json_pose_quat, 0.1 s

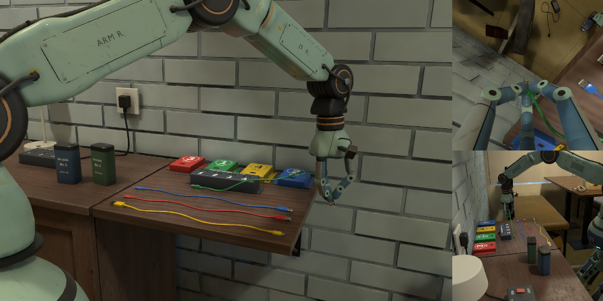R 448 -455 836, -3 -9 -100, 7 99 -9, 4, tips 0 -9 145, 10 5 147, -10 4 146. Base. Camera -418 -411 1159, 94 22 -26, 23 -97 1
{"arm": {"position": [0.448, -0.455, 0.836], "rotation": [0.013, -0.038, -0.998, 0.044], "gripper": 0.004, "thumb": [0.000, -0.009, 0.145], "index": [0.010, 0.005, 0.147], "middle": [-0.010, 0.004, 0.146]}, "base": [0.000, 0.000, 0.000]}

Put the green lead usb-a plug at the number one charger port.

{"arm": {"position": [0.447, -0.450, 0.862], "rotation": [0.014, -0.038, -0.998, 0.044], "gripper": 0.000, "thumb": [0.000, -0.005, 0.143], "index": [0.000, 0.002, 0.142], "middle": [0.001, 0.002, 0.141]}}
